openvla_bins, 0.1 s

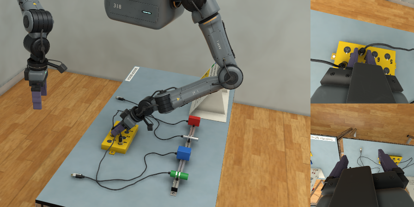R -415 -17 1500, -7 88 48, -6 -48 88, 94. L -175 121 1850, -70 53 48, 23 -46 86, 26. Base. Camera 1069, 8 -87 -48

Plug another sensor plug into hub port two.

128 128 128 128 128 128 255 135 123 123 128 128 128 71 128 128 128
